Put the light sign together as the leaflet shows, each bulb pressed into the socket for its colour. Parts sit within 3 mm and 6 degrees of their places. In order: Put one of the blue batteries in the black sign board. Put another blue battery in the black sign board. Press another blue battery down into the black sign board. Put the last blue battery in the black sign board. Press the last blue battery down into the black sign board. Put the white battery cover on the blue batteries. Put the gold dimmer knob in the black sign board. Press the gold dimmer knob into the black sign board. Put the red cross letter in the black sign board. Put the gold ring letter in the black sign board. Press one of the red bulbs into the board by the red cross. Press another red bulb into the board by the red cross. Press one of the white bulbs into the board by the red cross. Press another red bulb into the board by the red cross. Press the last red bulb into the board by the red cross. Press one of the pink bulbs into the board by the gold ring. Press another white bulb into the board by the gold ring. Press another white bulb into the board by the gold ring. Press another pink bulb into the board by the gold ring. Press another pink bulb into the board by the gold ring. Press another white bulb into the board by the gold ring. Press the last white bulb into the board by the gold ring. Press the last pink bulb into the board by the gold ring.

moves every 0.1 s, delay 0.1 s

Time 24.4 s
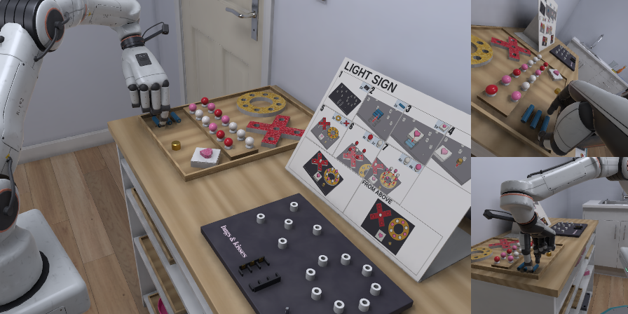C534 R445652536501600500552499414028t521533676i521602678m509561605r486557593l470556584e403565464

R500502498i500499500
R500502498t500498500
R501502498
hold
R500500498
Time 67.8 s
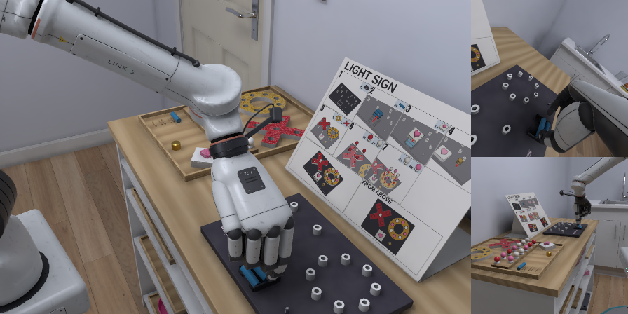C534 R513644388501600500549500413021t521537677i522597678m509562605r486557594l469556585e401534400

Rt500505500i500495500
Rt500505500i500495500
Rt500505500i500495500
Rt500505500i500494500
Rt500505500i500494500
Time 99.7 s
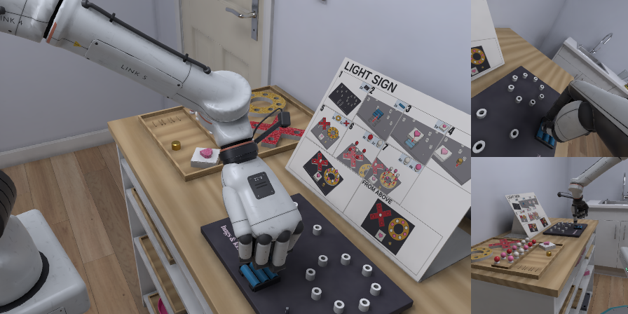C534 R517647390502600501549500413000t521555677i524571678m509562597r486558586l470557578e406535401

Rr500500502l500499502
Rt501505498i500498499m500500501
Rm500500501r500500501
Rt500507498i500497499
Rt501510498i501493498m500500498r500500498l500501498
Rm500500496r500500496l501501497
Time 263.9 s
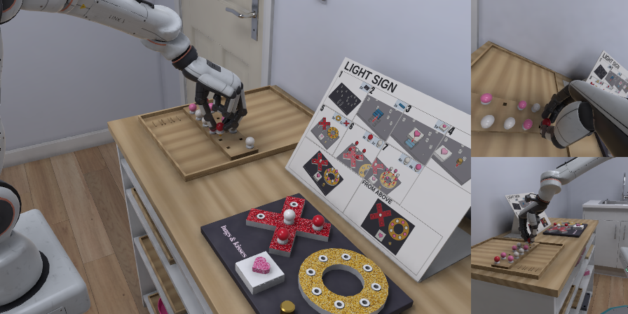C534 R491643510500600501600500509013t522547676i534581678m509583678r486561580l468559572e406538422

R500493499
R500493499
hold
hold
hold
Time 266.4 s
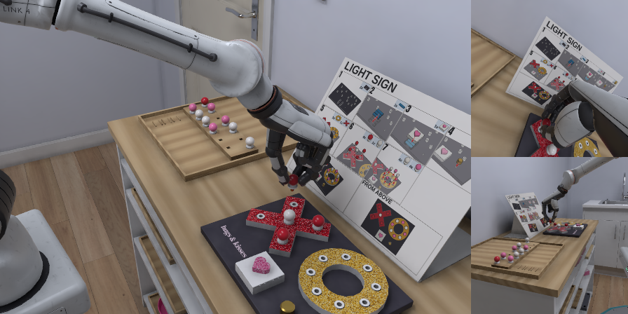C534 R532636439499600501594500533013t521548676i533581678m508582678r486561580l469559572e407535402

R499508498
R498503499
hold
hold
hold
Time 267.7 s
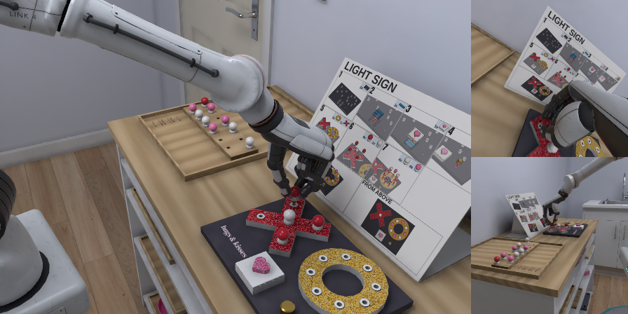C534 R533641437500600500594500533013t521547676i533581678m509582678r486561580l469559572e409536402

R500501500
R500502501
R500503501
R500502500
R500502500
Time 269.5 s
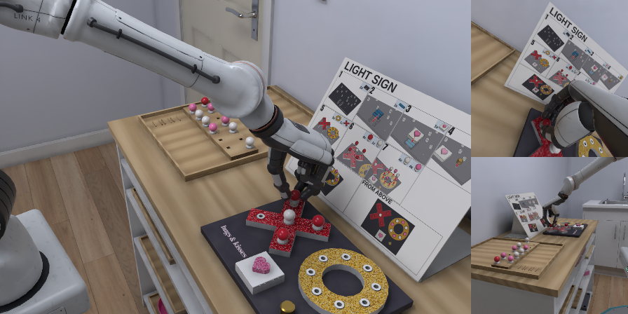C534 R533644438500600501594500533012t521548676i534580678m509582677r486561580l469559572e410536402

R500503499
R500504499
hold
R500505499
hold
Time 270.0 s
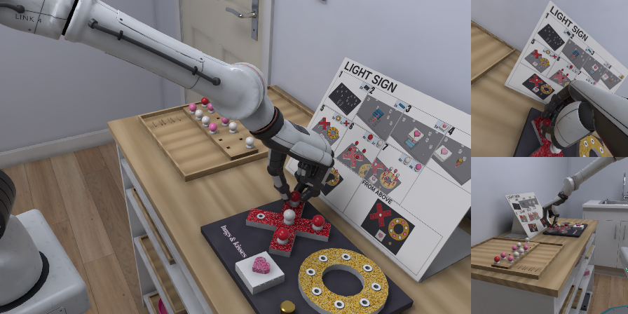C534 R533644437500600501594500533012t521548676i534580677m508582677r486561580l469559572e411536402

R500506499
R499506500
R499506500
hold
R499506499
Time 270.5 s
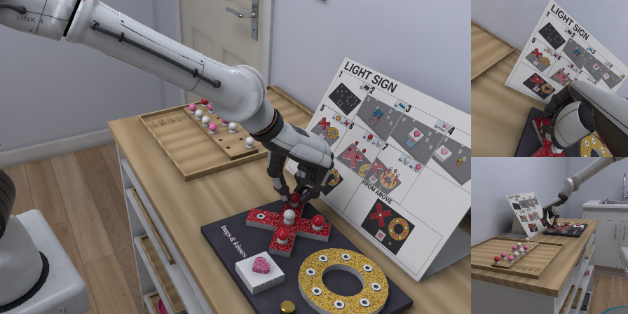C534 R533645438500600501594500533012t521548676i534580677m508582677r486561580l469559572e411536403

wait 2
R499503499t500514496i499494498m500492497
R499501500t501500500i500499500m500499500
R500499500t500499500i500501500m500501500
R499497500t500499500i500502500m500502500
R499493500t500499500i500502500m500502500
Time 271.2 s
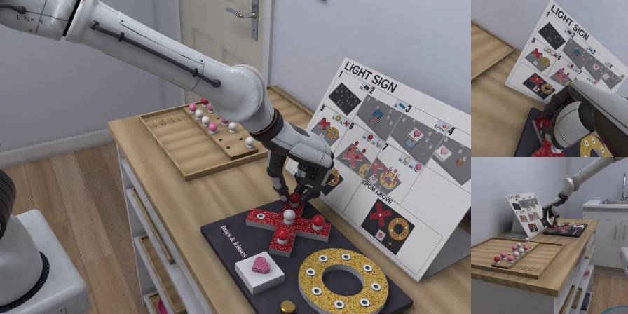C534 R533645437500600501594500533015t521545676i534581678m508583678r486561580l469559572e411536402

R500488500t500498500i500503500m500502500
R500485500t500494500i500509500m500508500r500500504l501498504
R499485500t500496500i499509500r500499506
R499490500r500495507l501497508
Rr500498507l500499505
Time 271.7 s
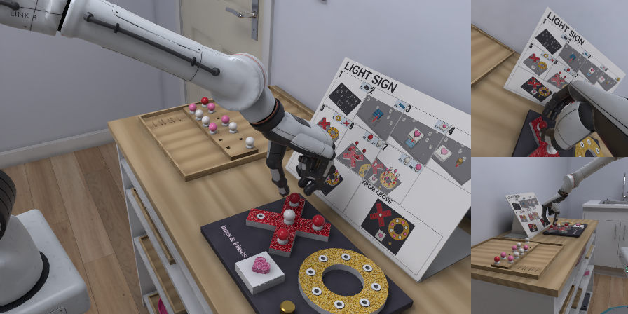C534 R533640438500600501594500533028t521541676i534590678m508591678r486560583l469558575e409536402

Rm501501500r500501505l500499503
Rr500501505l500500502
R498499501l501500502
R495495508l501500502
R491490518r500499501l501500503
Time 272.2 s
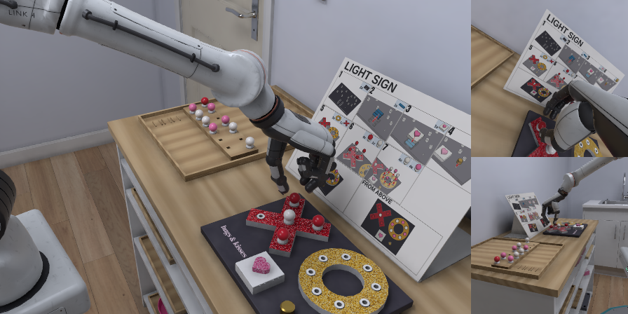C534 R533639438500600500594500533031t521541676i533592678m509593678r486558592l469556582e408535402

R483489528500499500500r500499501
R475492535
R469495539500498500500
R467496540500497500500
R467498539
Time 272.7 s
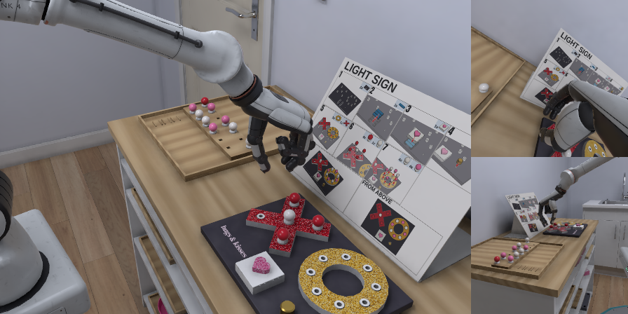C534 R522635454500600500594500534031t521541676i533592678m509593678r486557594l470556584e401534402

R468499539501498501500
R470499540501497501500
R472500541501497501500
R475501543501497501500
R477502545501497501500
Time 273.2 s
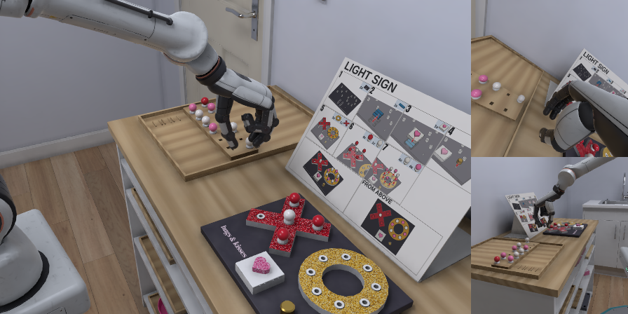C534 R505634476501600500592499538031t521541676i533592678m509593678r486557594l470556584e396534402

R481502547501497501500
R485501547
R486501548501498501500
R487500548501497500500
R488500547501497500500
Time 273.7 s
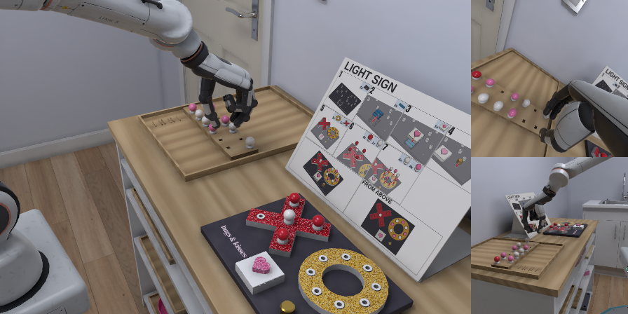C534 R495635502500600500591500542031t521541676i533592678m509593678r486557594l470556584e401535411

R487500549501497500500
R488501549501497500500
R489501548501497500500
R488502547
R487502547501498500500
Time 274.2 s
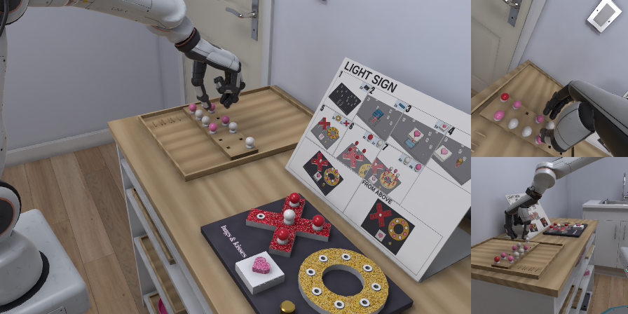C534 R488636529500600500588500547031t521541676i533592678m509593678r486557594l470556584e407540426

R486503547501498500500
R486504545
R487508538
R489511530
R492513518
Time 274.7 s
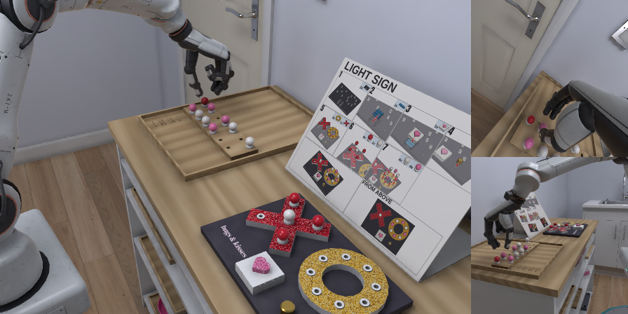C534 R480639554500600499587501549031t521541676i533592678m509593678r486557594l470556584e411549443

R495513508
R498507501
R500501499
hold
hold
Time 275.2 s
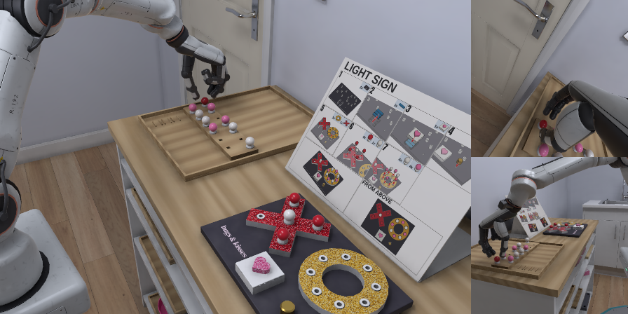C534 R477644560500600500587500549031t521541676i533592678m509593678r486557594l470556584e411552448

hold
hold
R500499498
R500499497
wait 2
R500498499
hold
R500500499
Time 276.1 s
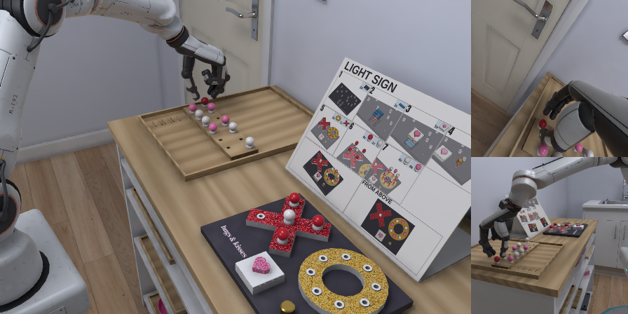C534 R478644559500600500587500549031t521541676i533592678m509593678r486557594l470556584e411551447

R500502499
R500504500
R500505500
R500505500
R500504499
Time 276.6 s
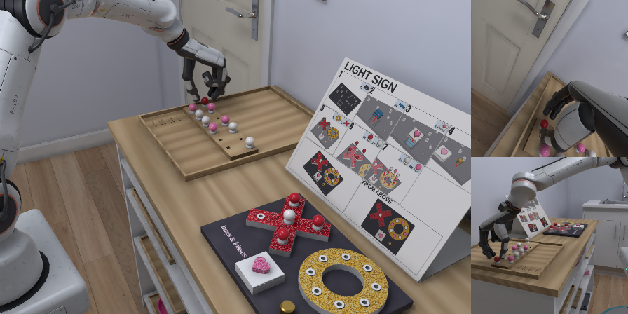C534 R478647560500600500587500549031t521541676i533592678m509593678r486557594l470556584e411552448

R499504499
R499503499
R500502499
R500501498
hold
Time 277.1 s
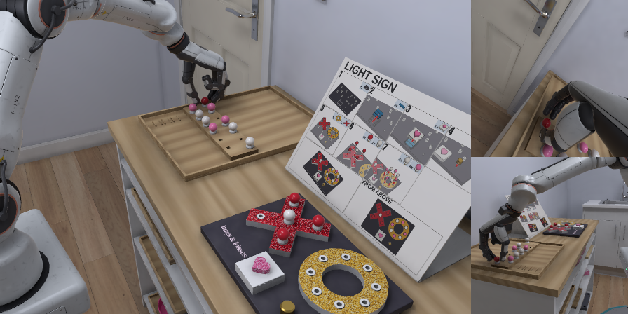C534 R478649560500600500587500549031t521541676i533592678m509593678r486557594l470556584e412553449

hold
Rt500501500i500499500m500498500
Rt500504500i500496500m500495500
hold
Rt500503500i500496500m500495500
Rt500503500i500496500m500495500
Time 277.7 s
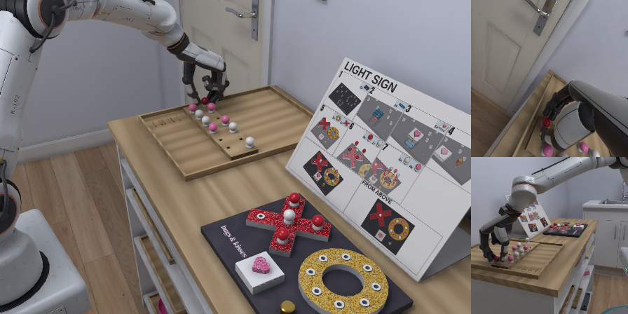C534 R478649560500600500587500549024t521544676i533589678m509589678r486557594l470556584e411553449

Ri500496500m500495500
Rt500503500i500495500m500495500
Rt500498500i500495500m499500500
R500499499i500498500
Rt501508498i499498499m500495498r500500499l500500499
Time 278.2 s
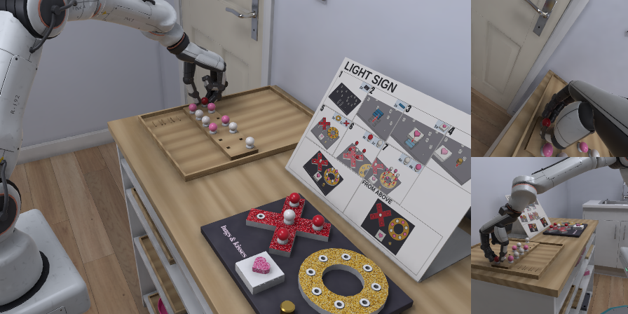C534 R478649560500600500587500549017t521545677i534583678m509584679r486557594l470556584e411553449

Rt501516496i499495498m500492497r500500496l500500496
Rt501511498i499496498m500494498l501500496
Rt501511497i499495498m500494497r500500496l501501496
Rt501514496i499493498m499492497r500500496l501501496
R500497499i499493498r500500496
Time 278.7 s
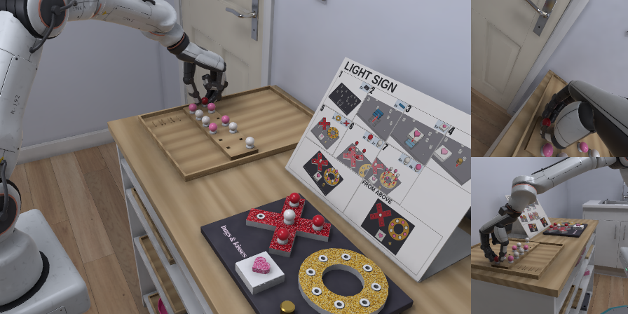C534 R478649560500600500587500549015t522546676i533583678m509583678r486557590l470556580e412553449

R500495499t501515496r500501496l500501497
R499494499m500493497r500501496l500501497
R499493498
R500493498r499501496l500501497
R500493498
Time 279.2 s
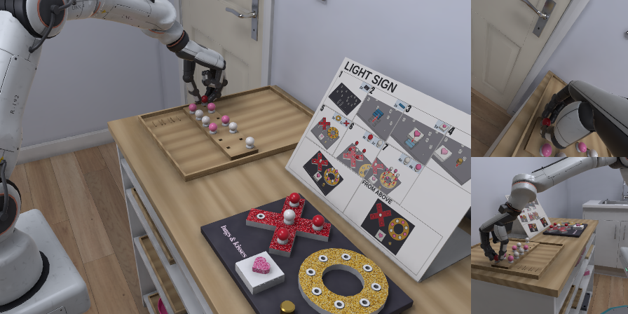C534 R478647560500600500587500549014t522547676i534582678m508582678r487558583l470558575e411552448

R500493499
R500493499t500514496r500502499l500501499
R500493498
R500493498
R499493499r499502499
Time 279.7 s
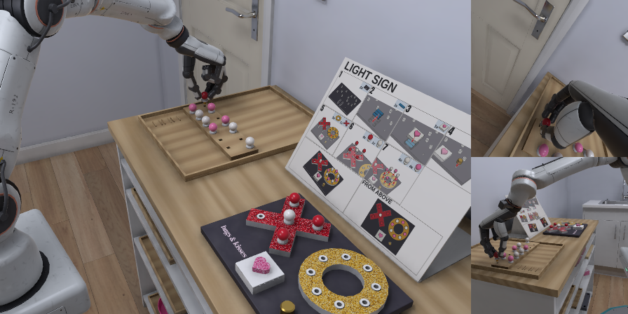C534 R478644560500600500587500549014t522547676i534582678m509582678r486560580l469560572e411552447

R499493499
R499493499
R500493498
R500494498
R500495499
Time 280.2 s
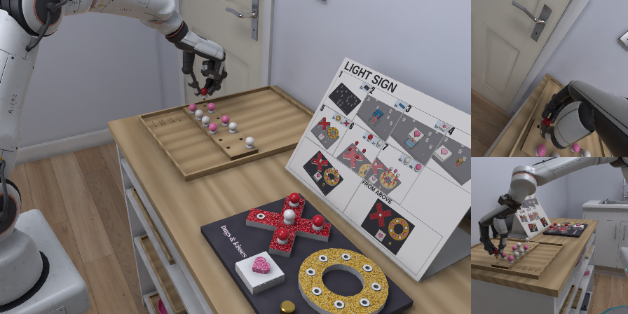C534 R477641560500600500587500549014t522547676i534582678m509582678r485561579l469560572e411551447

hold
hold
R502492491
R504485483
R508485470t500515495i498493497
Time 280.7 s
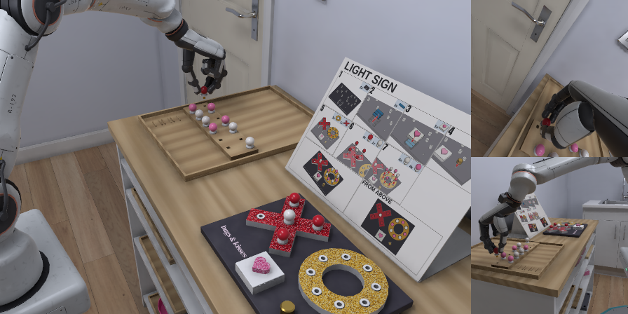C534 R478639559500600500587500549014t522547676i534582678m509582678r485561579l469560572e410550446

R510490461t500514496
R512492455t500515496m500492497
R513492453t501518494i499492497m500491496
R513494452t501520494i499491497m500490496
R513495453t501521493i498490497m499490495
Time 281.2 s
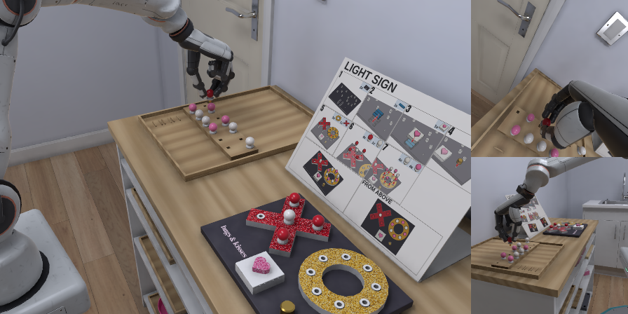C534 R484633538500600501587500549014t521547676i533582677m509582678r485561579l469560572e408541430

R512495453
R512495452
R512495451
R512496451
R512496453
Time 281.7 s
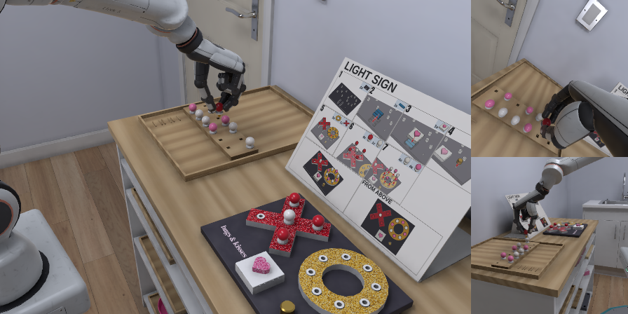C534 R491631512500600501587500549013t521548676i533582678m508582678r485561579l469560572e402536414

R512497453
R512497453
R512498453
R512498452
R512498450
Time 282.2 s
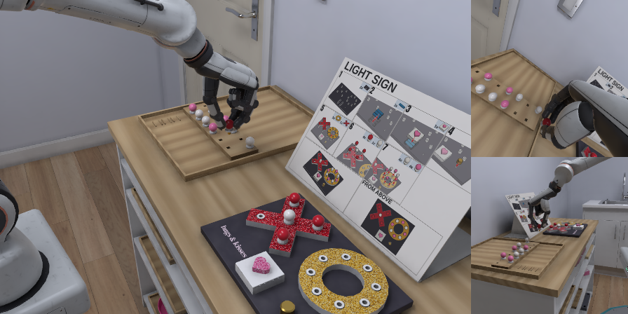C534 R498630487500600501587500549013t521548676i533582678m508582678r485561579l469560572e395534403

R512498451
R512499453
R512500454
R513500453499500500500
R512501454
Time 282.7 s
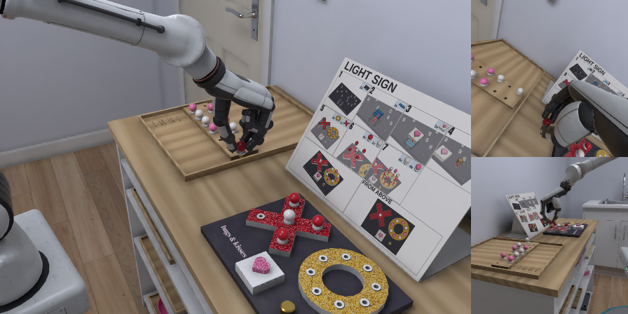C534 R505630461500600501587500549013t521548676i533582678m508582678r485561579l469560572e389533397

R512503454
R512506455
R512508457
R510512463
R507516471
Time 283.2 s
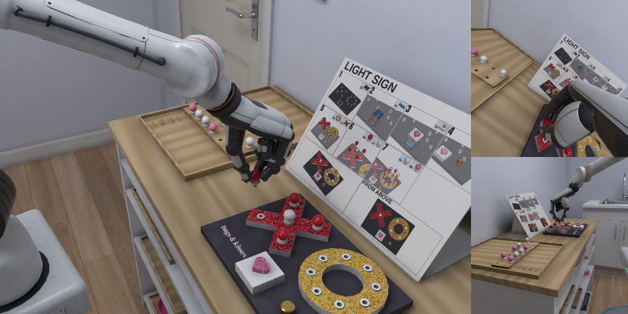C534 R512632436500600502587500549013t521548676i533582678m508582678r485561579l469560572e389533398

R504518483
R501516493
R499510498
Rt501517495i499492497m500491496
Rt500513496i499494498m501493497
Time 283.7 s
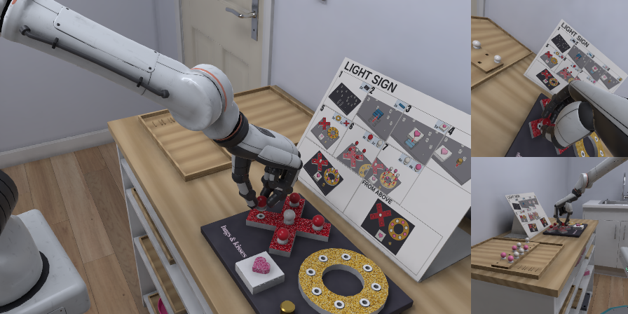C534 R515640427499600501587500549013t521548676i533582678m508582678r485561579l469560572e393533398

hold
Rt500514496
hold
R500500501
hold
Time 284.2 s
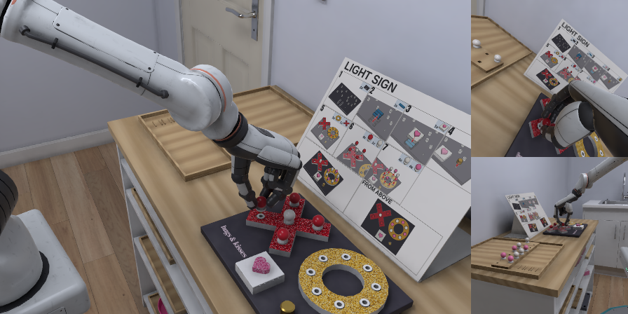C534 R515640427500600501587500549013t521547676i534582678m509582678r485561579l469560572e393533398

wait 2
R499500500
R500502500
R500503500
R500503499
R500503499
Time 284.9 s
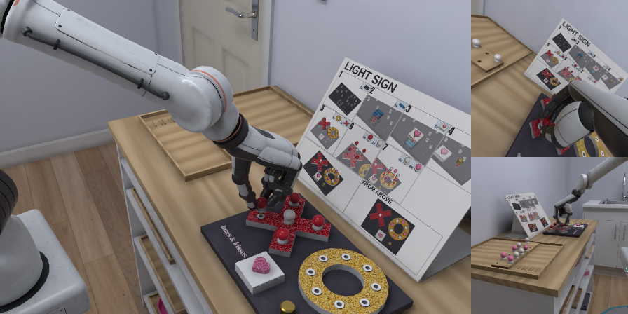C534 R515641428500600501587500549013t521547676i534582678m509582678r485561579l469560572e394533398

R500503500
R500502500
R499502500
R499502499
R499502499
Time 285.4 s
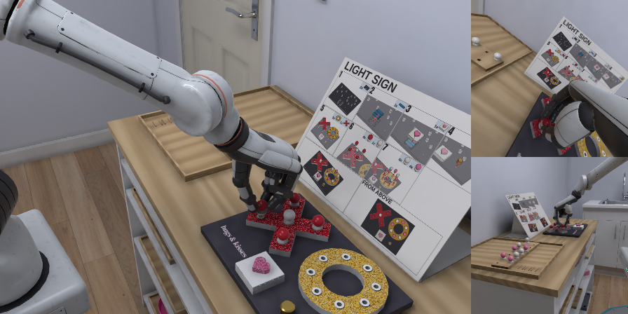C534 R515643428500600501587500549013t521547676i534582678m509582678r485561579l469560572e395534398

R500502500
R500503500
Rt502516495m499492496
Rt502518495i498493498m499491496
Rt502520493i498492497m499490495
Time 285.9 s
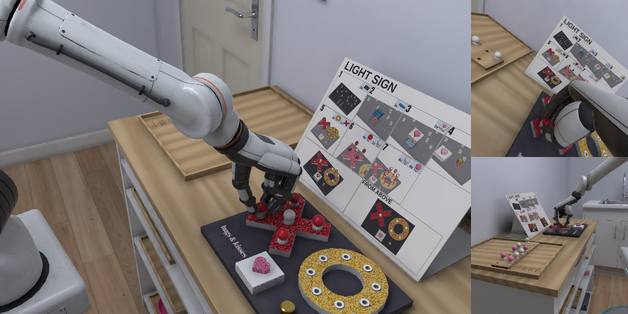C534 R515644428500600501587500549013t521547676i534582678m509582678r485561579l469560572e395534398

Rt502521493i498491497m500489495
hold
R500501500t502526491i498488496m499487494
R499502500t502527490m499486493
Ri497488495
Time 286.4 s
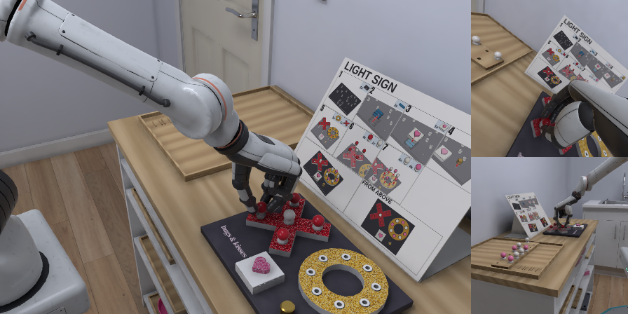C534 R515644428500600501587500549012t521548676i534582678m509582678r485561579l469560572e395534398

R499503500t503527490
R500504500
R500505500
R499505500
R499505500
